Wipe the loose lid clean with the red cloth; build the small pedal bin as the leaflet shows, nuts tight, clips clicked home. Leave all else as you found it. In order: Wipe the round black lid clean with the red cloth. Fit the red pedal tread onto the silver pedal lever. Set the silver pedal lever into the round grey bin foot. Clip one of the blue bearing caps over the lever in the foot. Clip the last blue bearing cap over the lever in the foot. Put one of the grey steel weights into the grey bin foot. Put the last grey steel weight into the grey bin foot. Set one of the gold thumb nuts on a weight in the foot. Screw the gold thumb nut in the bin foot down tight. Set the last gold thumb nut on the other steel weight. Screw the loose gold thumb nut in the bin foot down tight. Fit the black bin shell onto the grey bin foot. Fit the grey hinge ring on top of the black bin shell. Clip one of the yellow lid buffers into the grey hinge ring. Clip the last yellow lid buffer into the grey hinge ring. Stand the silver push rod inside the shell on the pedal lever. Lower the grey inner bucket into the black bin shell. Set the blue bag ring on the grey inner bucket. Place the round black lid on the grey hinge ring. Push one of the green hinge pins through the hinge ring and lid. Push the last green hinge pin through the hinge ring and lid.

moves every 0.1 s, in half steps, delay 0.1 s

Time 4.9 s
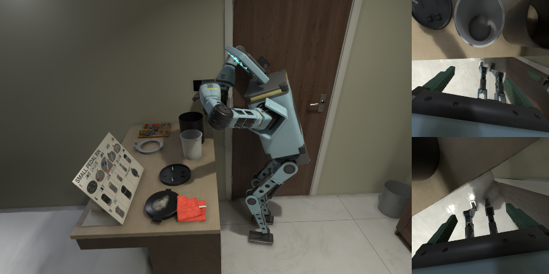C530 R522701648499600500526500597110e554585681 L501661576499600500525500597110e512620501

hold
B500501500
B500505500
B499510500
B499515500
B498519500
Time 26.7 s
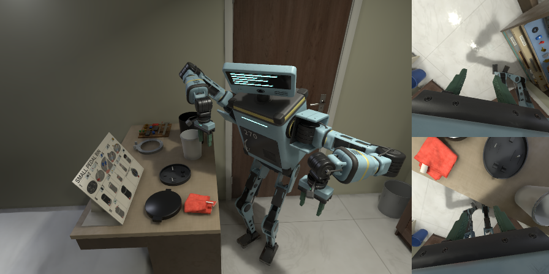C530 R493666518499600500433500574058e474592593 L599687421498600500433499575060e669646438

B502493562
B501494557
B501494551
B501494544
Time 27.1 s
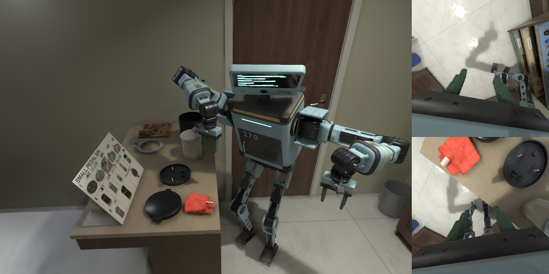C530 R500666503499600500420500560058e467592572 L622687428499600499421499561060e689646459

B501495537
B501497530
B500498522
B500498514
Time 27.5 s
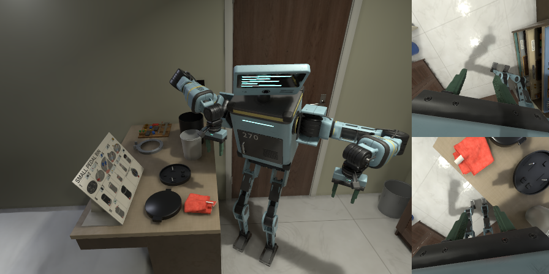C530 R505666495499600500414500552058e465592559 L634687433499600499415499552060e698646472

B500499507
hold
hold
hold
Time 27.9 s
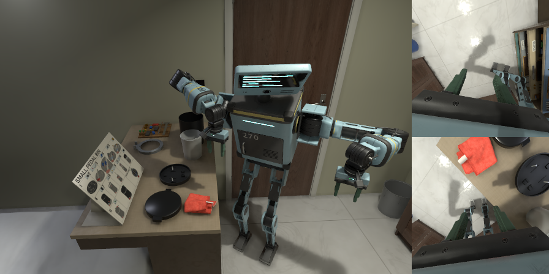C530 R506666494499600500413500550058e465592556 L636687434499600499414499551060e700646476

hold
hold
hold
Re486518495
Re473536490
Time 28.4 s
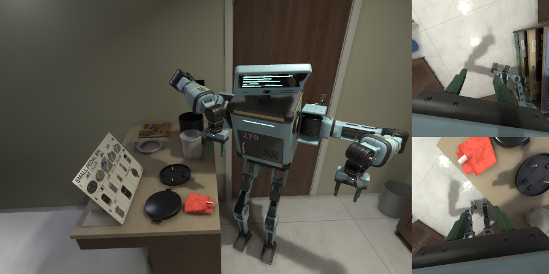C530 R506666494499600500413500550058e465592556 L636687434499600499414499551060e700646476

Re465548486
Re468550486
Re471552486
Re473554482
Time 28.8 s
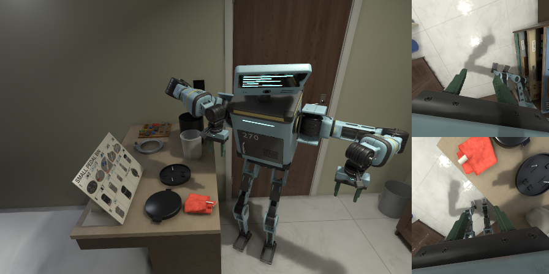C530 R506666494499600500413500550058e458601554 L636687434499600499414499551060e700645476

Re476554482
Re479556482
Re485548484
hold
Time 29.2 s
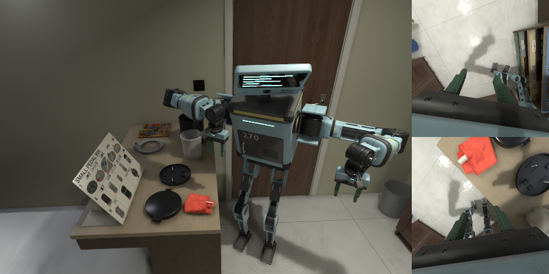C530 R506666494500600500413500550058e453613550 L636687434499600499414499551060e700645476

hold
hold
hold
R476510522498500499500
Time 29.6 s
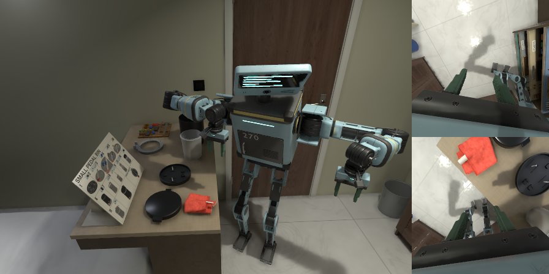C530 R506666494499600500413500550058e452616549 L636687435499600499414499551060e700646476

R446522545497500498500
R416536552495500494500
R400546547493500490500
R394554541491500486500
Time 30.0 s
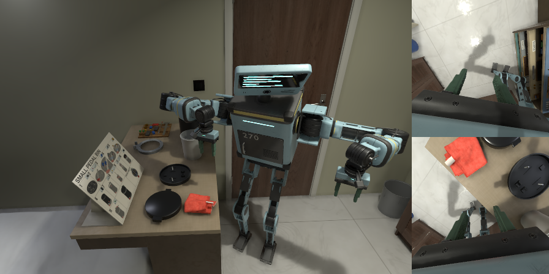C530 R493672503503600496413504550058e445622562 L636687435499600499414499551060e700646476

R394554538488500483500e474560628
R393550540486500482500
R393546543484500481500
R395546547484500478500
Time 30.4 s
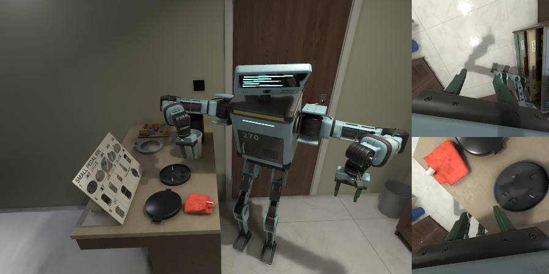C530 R469683511517598487415521548058e439636589 L636687434499600499414499551060e700645476

R396542549484502478500
R398540559487508478500
R401536566492516477500
R405532574500526473500
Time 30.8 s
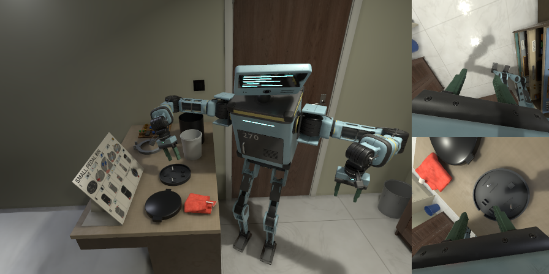C530 R447692524533591475423541549058e442645611 L636687434499600499414499551060e700645476

R407528581509534472500
R411524589518542473500
R417520595524544475500
R422516601528546479500
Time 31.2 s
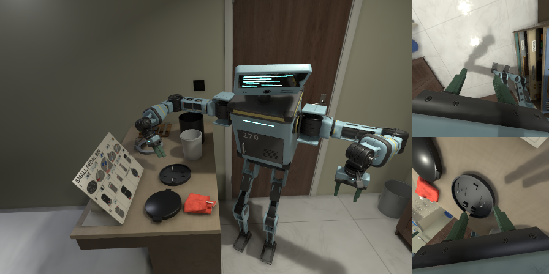C530 R427698542544585472449550570058e446647621 L636687434499600499414499551060e700645476

R428512606532548481500
R432510611535550486500
R435506617540550490500
R442502621545552494500e508504513
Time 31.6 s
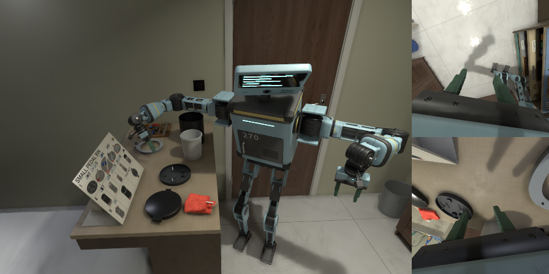C530 R411701566546586476486534593058e448647624 L636687434499600499414499551060e700645476

R448500623546554499500e510508517 Le498504499
R451498626548556506500
R454494628547556510500
R461494633549556514500
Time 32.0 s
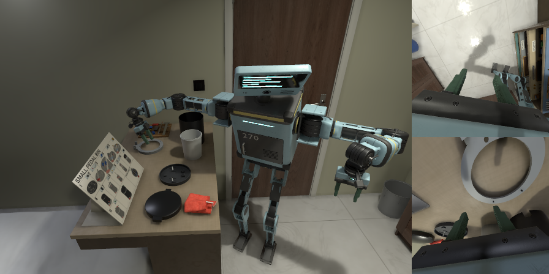C530 R400700593538592488526502596058e450648628 L636687434499600499414499551060e700646476

R463490632548556519500
R468486633545556524500e522506534
R472486634542556527500
R475486634540556530500
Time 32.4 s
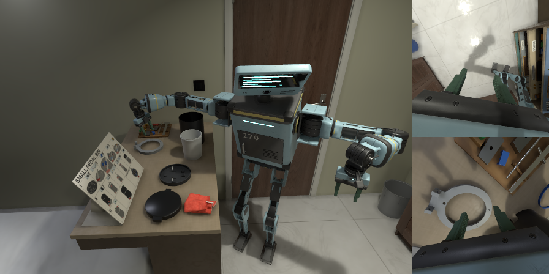C530 R393698622524597506565479573058e454648634 L636687434499600499414499551060e700646476

R478484636538554533500
R484482635532550534500
R488484636529546534500e534500535
R494490635525544534500e530502533
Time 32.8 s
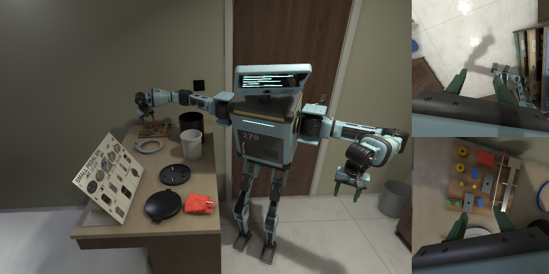C530 R389695652508597525592483536058e461647642 L636687434499600499414499551060e700645476

R497498630520540530500e528502526
R502514614514528521500e518504516
R503534590509514514500e514512511
R502548551e505516506
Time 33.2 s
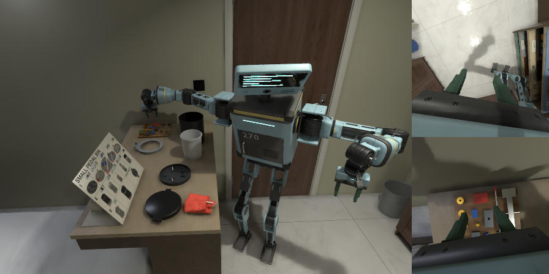C530 R389697679499593536600498509058e466647648 L636687435499600499414499551060e700645476

R501554518e499520502
R497536500
hold
hold
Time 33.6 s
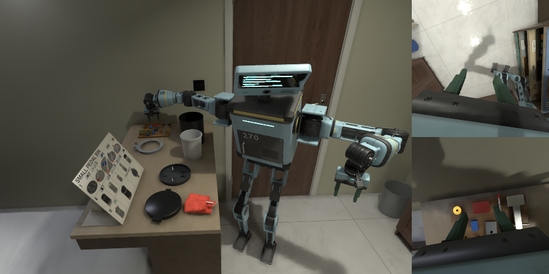C530 R389706683497593537600500509058e467651648 L636687434499600499414499551060e700646476

hold
R500516500500506500500
R500534500500510500500
R500540500500512500500
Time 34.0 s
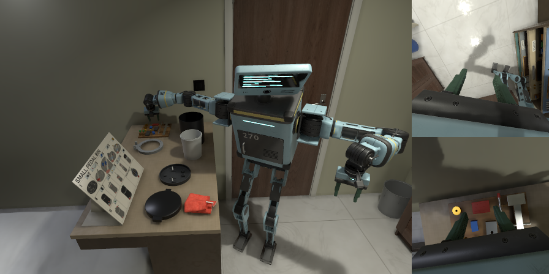C530 R390708683498593537600500506058e467651648 L636687434499600499414499551060e700646476

R500536500500512500500
R498534499
R500532500
R502520501
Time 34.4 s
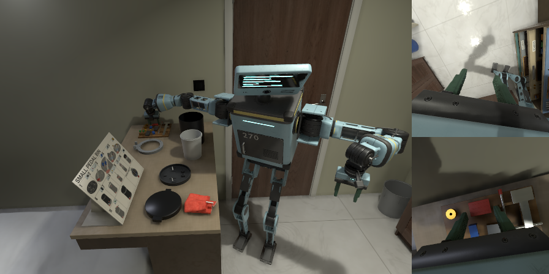C530 R389716683500593538600500499058e464654645 L636687434499600499414499551060e700646476

R500506500
hold
hold
R500500500500500500460
R500500500500500500460
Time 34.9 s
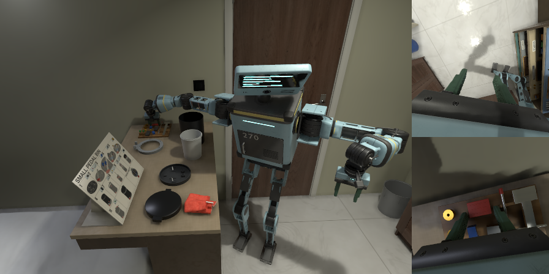C530 R389718683500593537600500500058e463654645 L636687434499600499414499551060e700646476

R500500500500500500460
R500500500500500500490
R500486500500500500490
R500464500500500500490
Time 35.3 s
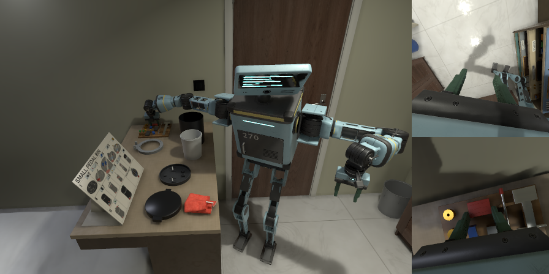C530 R389718683500593537600500500049e463654645 L636687434499600499414499551060e700646476

R514446495e525488524
R538434489
R564440491
R584460495
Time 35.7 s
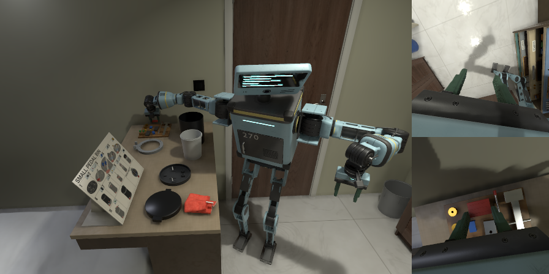C530 R393707682500593537600500500049e469651650 L636687434499600499414499551060e700645476

R585490506e586502549
R576522519498500499500e575516536
R552542521
R525548514
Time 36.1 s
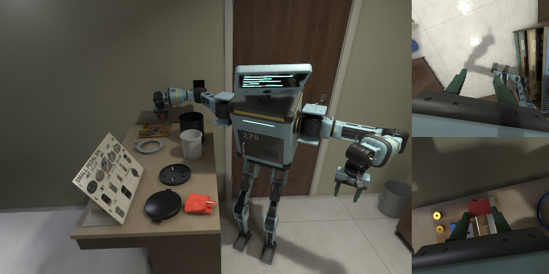C530 R410704683500593538600500500048e487651661 L636687434499600499414499551060e700646476

R506536505
R500516500
hold
hold
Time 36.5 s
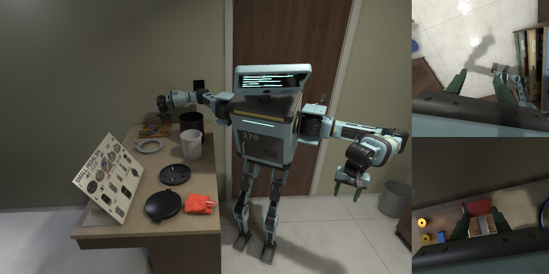C530 R413711685500593537600500500049e490653662 L636687434499600499414499551060e700645476

hold
R500510500
R500518500
R500516500
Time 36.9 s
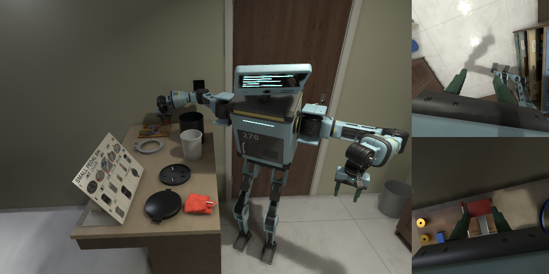C530 R413712685500593537600500500048e490653662 L636687434499600499414499551060e700645476

R500508500501498498500
R497502500
hold
R500502500
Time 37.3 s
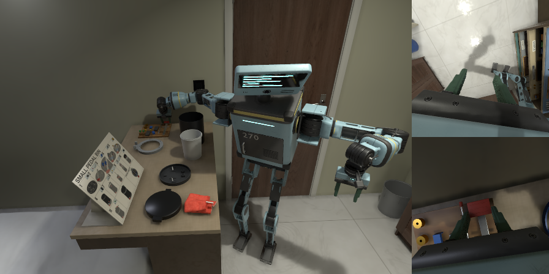C530 R413714685500593538600499501049e489654662 L636687434499600499414499551060e700645476

R504502501
R503504500
R500506500e498510499
R498506499
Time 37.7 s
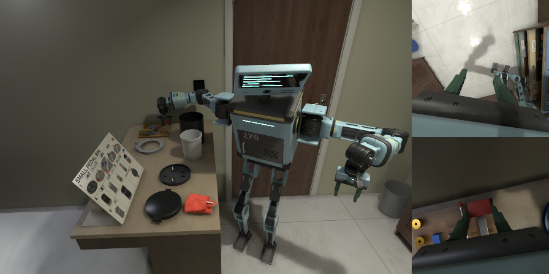C530 R413715685500593538600499501049e490654662 L636687434499600499414499551060e700645476

hold
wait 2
R500508500
R500512500
R500518500
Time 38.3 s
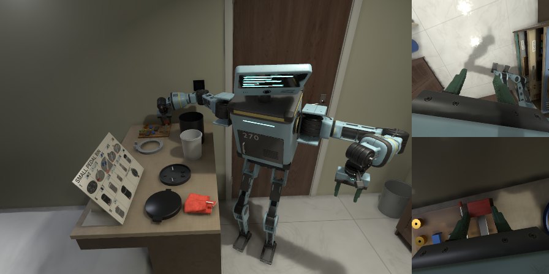C530 R413715685500592538600500501049e490655662 L636687434499600499414499551060e700646476

R500524500
R499530502
R499534502496500499500
hold
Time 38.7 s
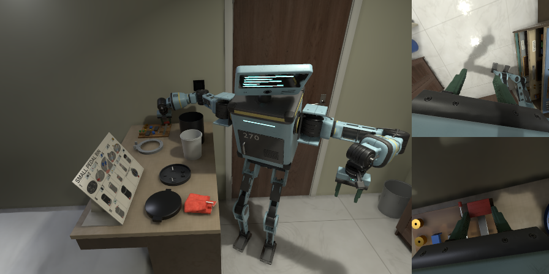C530 R413715685500592539600500501049e489655661 L637687434499600500414499551060e700646476

hold
R500524500
R500514500
R500508500
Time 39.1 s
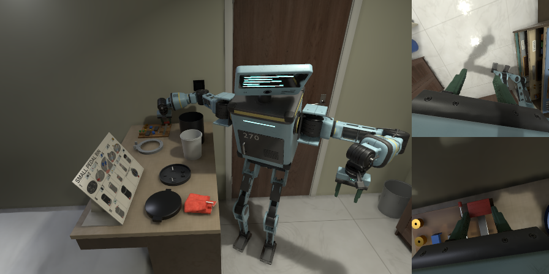C530 R413715685500592539600500501049e490655662 L637687434499600500414499551060e700646476

R500502500
R500500500
hold
hold
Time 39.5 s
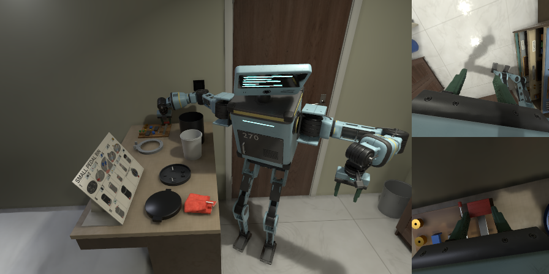C530 R413715685500593538600500501049e490654662 L636687434499600499414499551060e700646476

R498500499500500500510
R498500499500500500505
R500500500
hold
R502486501e502502501
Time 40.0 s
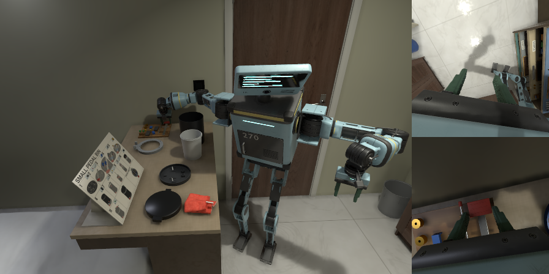C530 R413715685500593538600500501054e490654662 L636687434499600499414499551060e700646476

R500464500e503492502
R499450484490500500500e503486502
R500452457476500499500e504492501
R500472430463500500500e498508499
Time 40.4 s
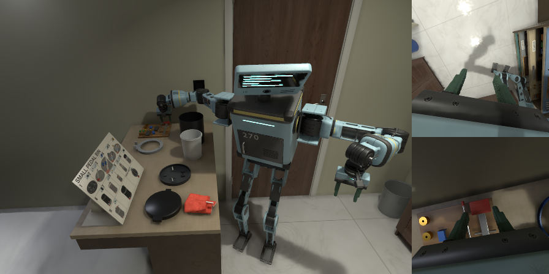C530 R413709684500594535600500501054e490653662 L636687435499600499414499551060e700645476

R500500410453502500500e495526496
R500524420457502500500e498534496
R500538453473500500500e501532496
R502534481487500500500
